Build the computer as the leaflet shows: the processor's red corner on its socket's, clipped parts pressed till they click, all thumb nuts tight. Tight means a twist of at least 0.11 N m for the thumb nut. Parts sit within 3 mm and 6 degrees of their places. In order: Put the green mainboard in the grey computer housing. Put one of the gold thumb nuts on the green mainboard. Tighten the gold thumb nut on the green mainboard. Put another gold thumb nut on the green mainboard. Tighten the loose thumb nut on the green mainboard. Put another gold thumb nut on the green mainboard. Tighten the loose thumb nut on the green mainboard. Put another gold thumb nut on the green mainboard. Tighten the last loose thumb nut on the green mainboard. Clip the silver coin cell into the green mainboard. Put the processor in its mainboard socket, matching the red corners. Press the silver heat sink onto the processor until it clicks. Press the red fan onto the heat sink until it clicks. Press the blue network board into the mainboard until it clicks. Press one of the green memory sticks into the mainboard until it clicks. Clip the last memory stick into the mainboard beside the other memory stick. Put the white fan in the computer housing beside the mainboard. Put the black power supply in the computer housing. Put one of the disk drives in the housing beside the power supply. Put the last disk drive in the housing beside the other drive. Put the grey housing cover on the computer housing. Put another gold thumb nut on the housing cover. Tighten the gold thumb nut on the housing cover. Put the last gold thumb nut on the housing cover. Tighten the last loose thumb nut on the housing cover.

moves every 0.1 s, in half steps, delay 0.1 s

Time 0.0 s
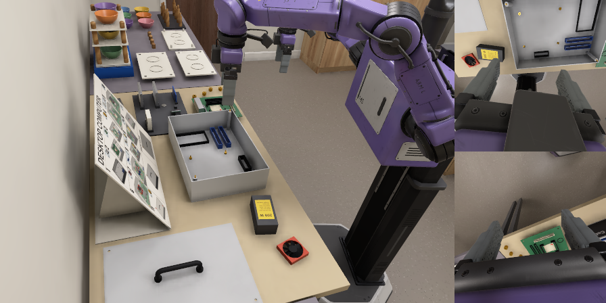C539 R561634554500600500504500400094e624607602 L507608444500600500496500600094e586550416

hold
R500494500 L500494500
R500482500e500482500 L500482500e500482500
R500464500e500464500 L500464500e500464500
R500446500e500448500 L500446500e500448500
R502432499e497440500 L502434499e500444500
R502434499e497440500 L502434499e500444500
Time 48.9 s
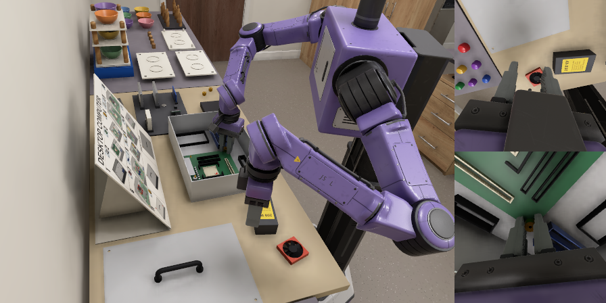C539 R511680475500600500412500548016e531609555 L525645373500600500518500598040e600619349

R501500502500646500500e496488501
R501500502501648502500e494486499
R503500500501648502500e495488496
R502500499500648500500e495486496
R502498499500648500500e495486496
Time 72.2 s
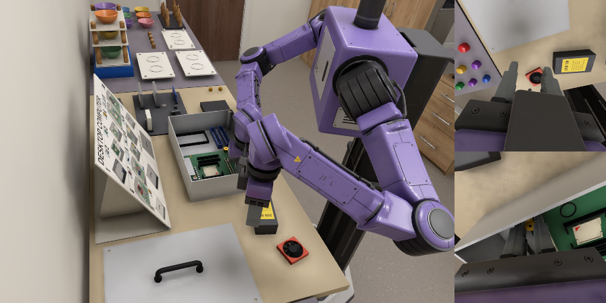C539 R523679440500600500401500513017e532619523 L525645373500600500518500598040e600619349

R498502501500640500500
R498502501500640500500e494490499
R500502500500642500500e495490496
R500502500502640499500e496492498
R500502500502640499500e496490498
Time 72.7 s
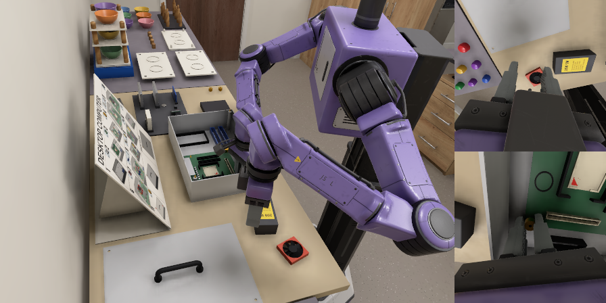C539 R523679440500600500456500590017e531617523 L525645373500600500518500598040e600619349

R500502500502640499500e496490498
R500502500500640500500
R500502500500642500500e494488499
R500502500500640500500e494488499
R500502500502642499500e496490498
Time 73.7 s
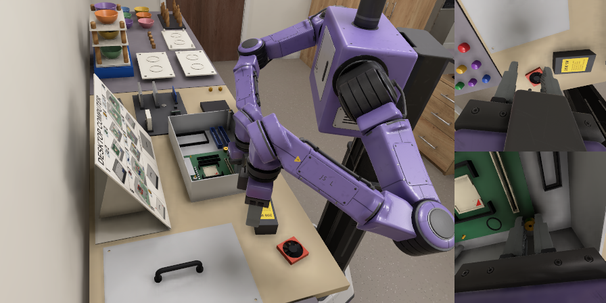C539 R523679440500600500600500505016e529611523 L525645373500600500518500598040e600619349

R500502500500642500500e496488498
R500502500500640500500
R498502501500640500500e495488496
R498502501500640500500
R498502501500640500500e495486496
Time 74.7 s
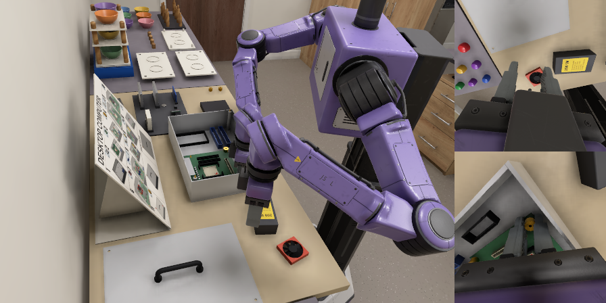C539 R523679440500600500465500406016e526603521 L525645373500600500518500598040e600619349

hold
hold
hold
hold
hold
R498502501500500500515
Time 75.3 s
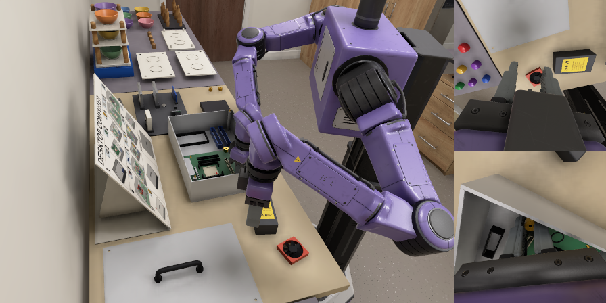C539 R523679440500600500444500417016e526603521 L525645373500600500518500598040e600619349

R498502501500500500507
hold
hold
hold
hold
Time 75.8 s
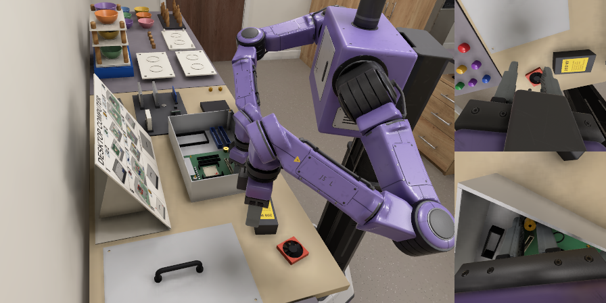C539 R523680440500600500444500417023e526603521 L525645373500600500518500598040e600619349

R500498500500474500500
R500498500500430500500e504514505
R500498500500388500500
R501500502500364500500e506526505
R501500502500356500500e506524505
R501500502500352500500e507526503
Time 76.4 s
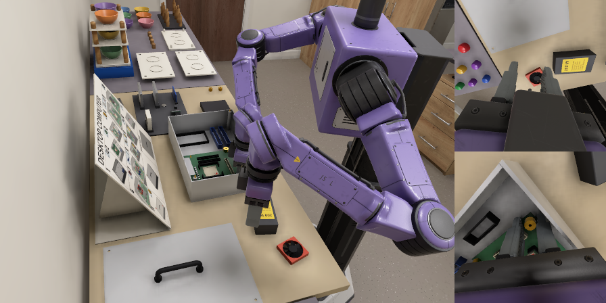C539 R523679440500600500500500400023e527606522 L525645373500600500518500598040e600619349

R502500499500352500500e507522503
R500500500500352500500e507520503
R500500500500352500500e507520503
R500500500500352500500e507518503
R500500500500352500500e507518503
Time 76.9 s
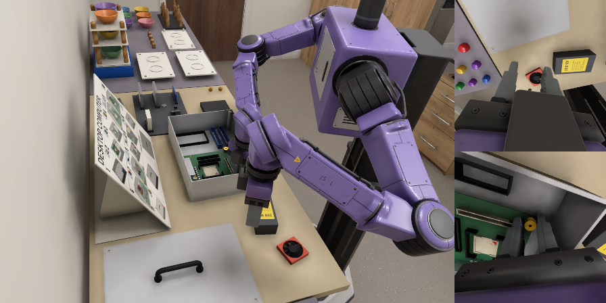C539 R523679440500600500580500441023e528609523 L525645373500600500518500598040e600619349

R500500500500352500500e507518503
R500500500500352500500
R500502500500352500500e507516503
R500500500498352501500e507516503
R500500500498352501500e508518504
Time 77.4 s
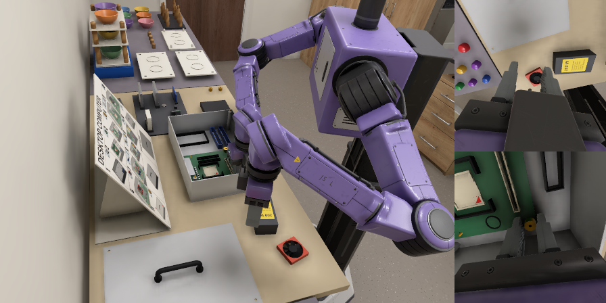C539 R523679440500600500592500540023e529612523 L525645373500600500518500598040e600619349

R501500502498352501500e507516503
R501500502500352500500e507514503
R500500500500352500500e507514500
R500500500500352500500e507514500
R500500500500352500500
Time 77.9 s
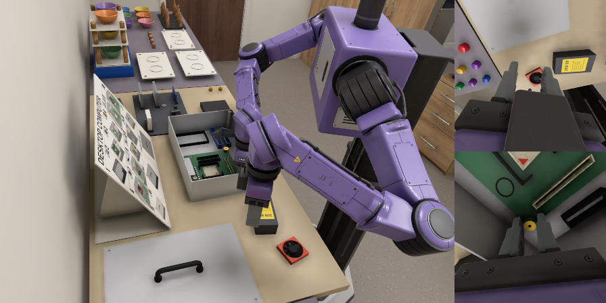C539 R523679440500600500502500600023e531616523 L525645373500600500518500598040e600619349

R500500500498352501500e506512501
R500500500498352501500e506512501
R500500500500352500500e508516501
R500500500500352500500
R500500500500352500500e506512501
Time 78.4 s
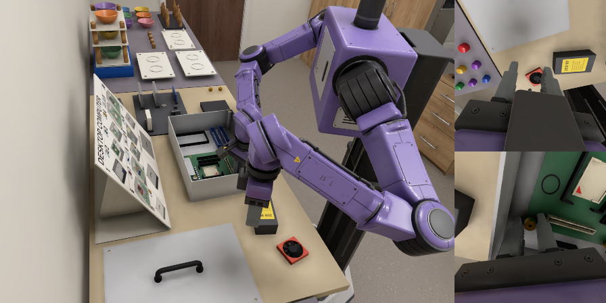C539 R523680440500600500420500560023e532618523 L525645373500600500518500598040e600619349

R500500500500378500500
R500500500500422500500
hold
hold
hold
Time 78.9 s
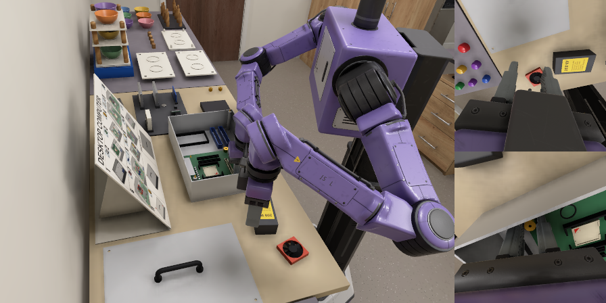C539 R523680440500600500401500489023e532619523 L525645373500600500518500598040e600619349

hold
R501500502499500498477
hold
hold
R500500500500500500500
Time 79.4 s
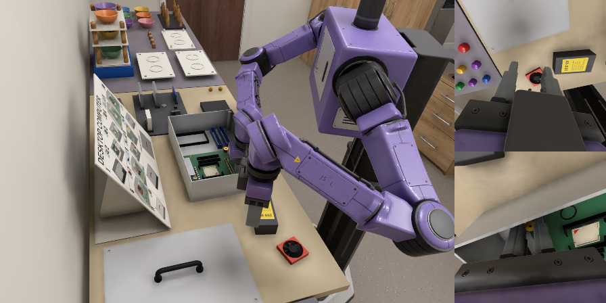C539 R523680440500600500401500489016e532619523 L525645373500600500518500598040e600619349

R500500500500524500500e502502499
R500500500500570500500e500498500
R500500500500612500500e498496501
R500500500500636500500e496492501
R500500500500644500500e494490499
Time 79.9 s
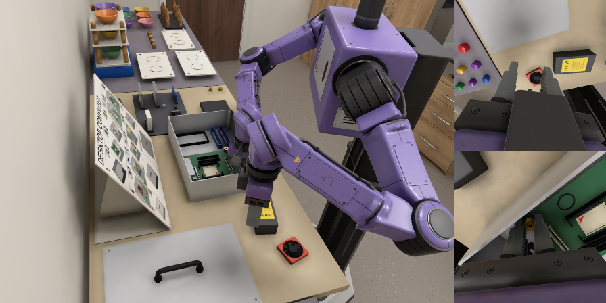C539 R523680440500600500407500537016e532619523 L525645373500600500518500598040e600619349

R501500502502646499500e494488499
R501500502502648499500e494488499
R501500502502648499500e494488499
R500500500500648500500e494488499
R500500500500648500500e494488499
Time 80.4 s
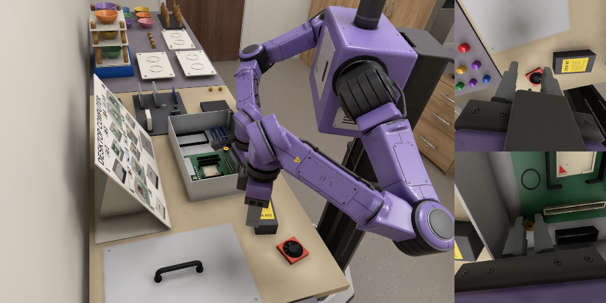C539 R523680440500600500484500599016e531617523 L525645373500600500518500598040e600619349

R500500500500648500500e493486497
R500500500502648499500e493486497
R500500500502648499500e493486497
R500498500502648499500e493484497
R500498500500648500500e493484497
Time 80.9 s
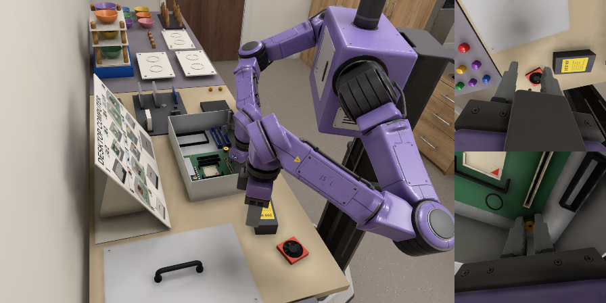C539 R523680440500600500577500563016e530614523 L525645373500600500518500598040e600619349

R498498501500648500500e493484497
R498498501500648500500e493484497
R498498501502648499500e493482497
R500498500502648499500e493482497
R500498500502650499500e493480497
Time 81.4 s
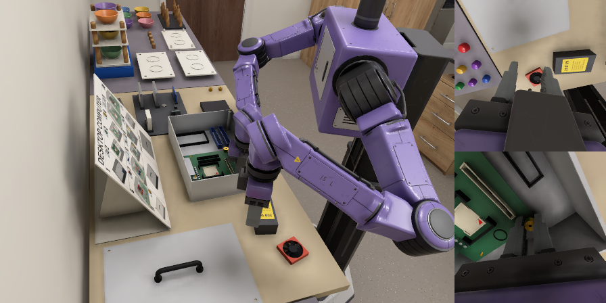C539 R523680440500600500597500475016e529611523 L525645373500600500518500598040e600619349

R500498500500650500500e493480497
R500498500500648500500e493480497
R500498500500648500500e493480497
R500498500500648500500e494480495
R500498500500648500500e494478495
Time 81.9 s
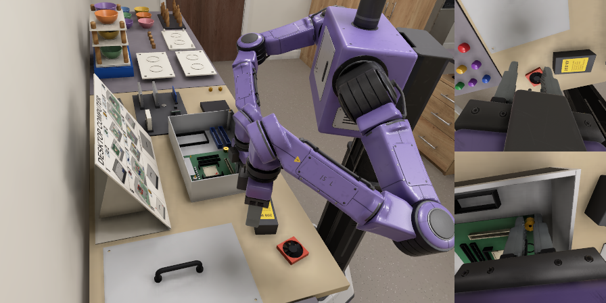C539 R523680440500600500517500401016e527607522 L525645373500600500518500598040e600619349

R500498500500648500500e494476495
R500498500500624500500
R500498500500578500500
R500498500500536500500
hold
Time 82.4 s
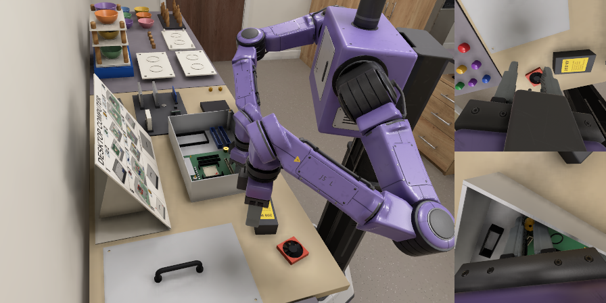C539 R523680440500600500446500416016e526603521 L525645373500600500518500598040e600619349

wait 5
R500496500
hold
hold
R500496500500500500515
R500496500500500500508
hold
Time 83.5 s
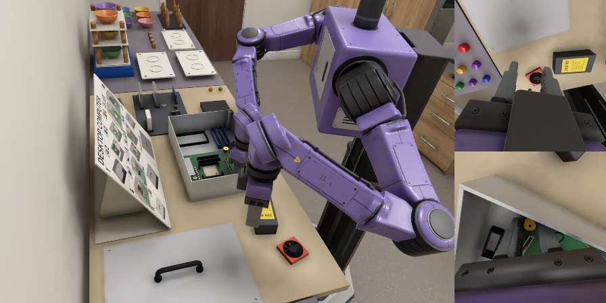C539 R523679440500600499444499417024e526602521 L525645373500600500518500598040e600619349

hold
R500502500502476499500e503510500
R500500500500432500500e504518502
R500500500500388500500e506524505
R501500502500364500500
R501500502500354500500e507522503
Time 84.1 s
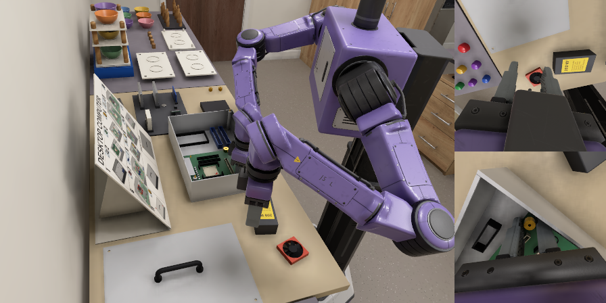C539 R523679440500600500479500402024e527605522 L525645373500600500518500598040e600619349

R500500500500352500500
R500500500500352500500e508524504
R500500500500352500500e507522503
R500500500500352500500
R500500500498352501500e507520503
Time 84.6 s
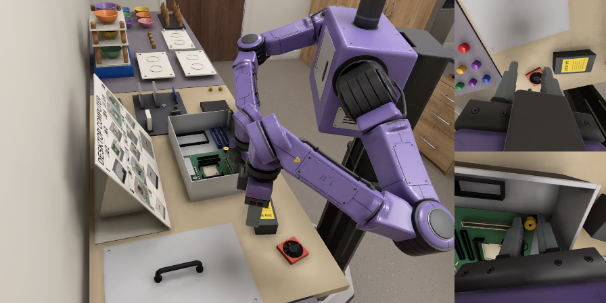C539 R523679440500600500574500432024e528609522 L525645373500600500518500598040e600619349

R500500500498352501500e508520504
R501500502500352500500e508522504
R500500500500352500500
R500500500500352500500e507516503
R500500500500352500500e507516503
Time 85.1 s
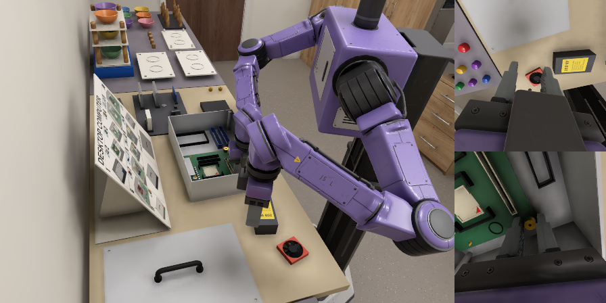C539 R523679440500600500595500530024e529613523 L525645373500600500518500598040e600619349

R500500500498352501500e508518504
R501502502500352500500e507516503
R500500500500352500500e507514503
R500500500500352500500e507514500
R500500500498352501500e507514503
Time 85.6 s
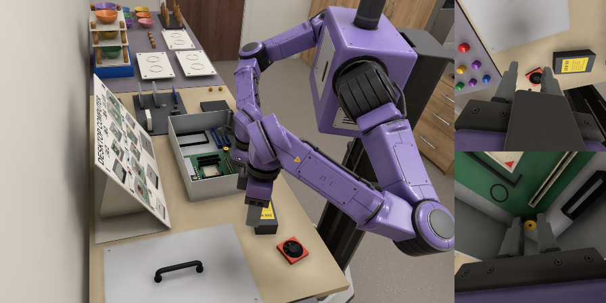C539 R523679440500600500522500597024e531616523 L525645373500600500518500598040e600619349

R500500500498352501500e507512503
R500500500500352500500e507512503
R500500500500352500500
R500500500500352500500e506512501
R500500500500352500500e507512503
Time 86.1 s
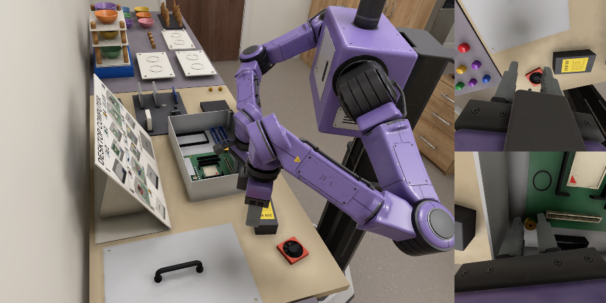C539 R523679440500600500427500568024e532618523 L525645373500600500518500598040e600619349

R501500502499352498500e507514503
R501500502500378500500
R500500500500422500500
hold
hold
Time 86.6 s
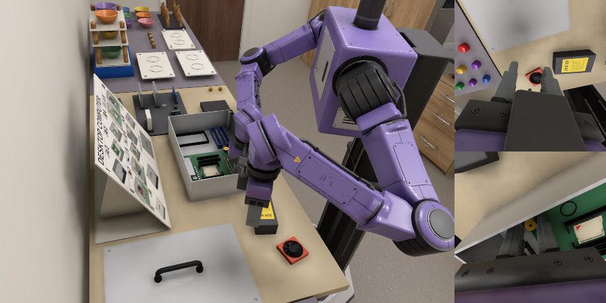C539 R523679440500600500400500491024e532619523 L525645373500600500518500598040e600619349

hold
hold
R501498502499500498476
hold
hold
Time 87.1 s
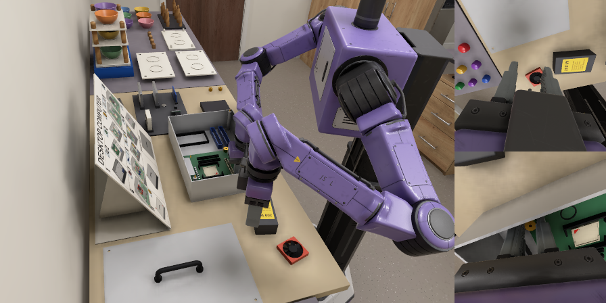C539 R523679440500600500401500489016e532619523 L525645373500600500518500598040e600619349

R500500500500500500500
R500500500500526500500e503504500
R500500500500570500500e500500500
R500500500500612500500e498496501
R500500500500636500500e496492501
R500500500500644500500e496490501
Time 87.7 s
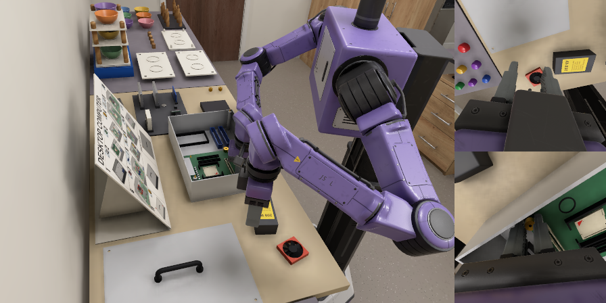C539 R523679440500600500404500528016e532619523 L525645373500600500518500598040e600619349

R500500500500646500500e494490499
R501500502500648500500e494488499
R501500502500648500500e493488497
R500500500502648499500e494488499
R500500500502648499500e493488497
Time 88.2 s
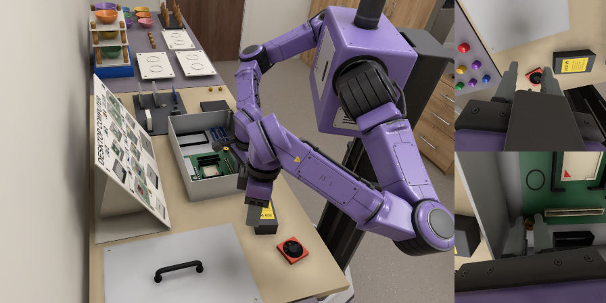C539 R523679440500600500475500597016e531617523 L525645373500600500518500598040e600619349

R502500499502648499500e495488496
R502500499500648500500e493486497
R502498499500648500500e493486497
R502498499502648499500e493484497
R502498499502648499500e493484497
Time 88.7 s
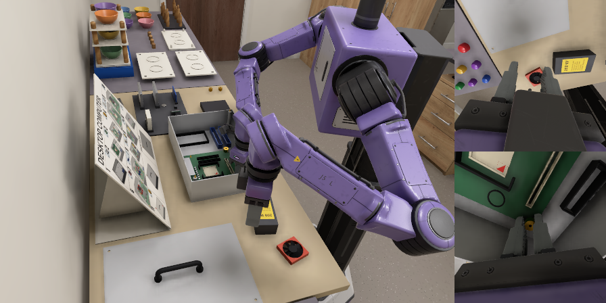C539 R523679440500600500571500571016e530614523 L525645373500600500518500598040e600619349

R502498499500648500500e495486496
R502498499500648500500
R500498497500648500500e493482497
R499498498500648500500e493482497
R499498498500648500500
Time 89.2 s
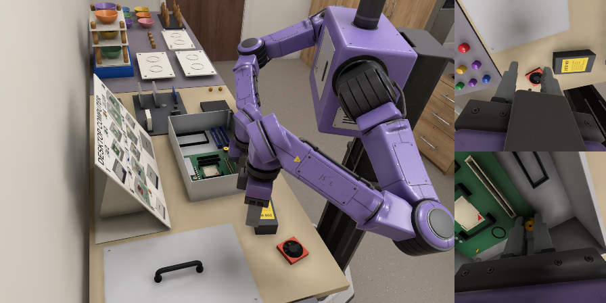C539 R523679440500600500597500475016e528611523 L525645373500600500518500598040e600619349

R499498498500648500500e495482496
R499498498500648500500
R499498498500648500500e495482496
R499498498500648500500e494480495
R499498498500650500500e495482496
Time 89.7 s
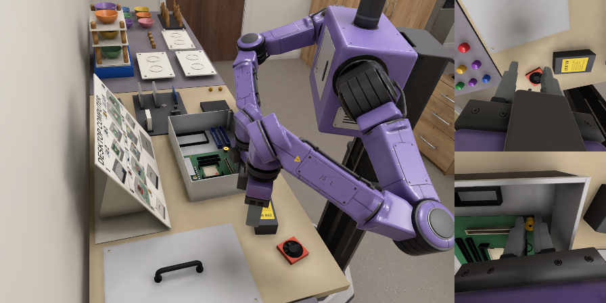C539 R523679440500600500527500404016e527607522 L525645373500600500518500598040e600619349

R499498498500648500500e494478495
R500498500500624500500
R500498500500578500500
hold
R498498501500512500500
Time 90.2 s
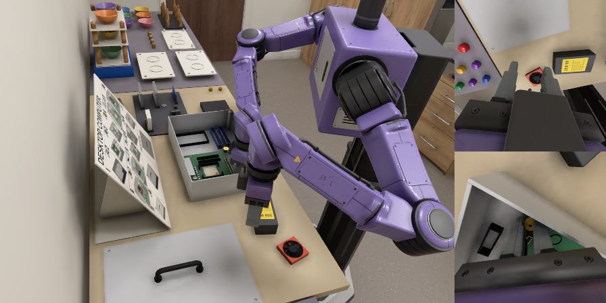C539 R523679440500600500446500416016e526603521 L525645373500600500518500598040e600619349

hold
hold
R498498501500500500515
R498498501500500500508
hold
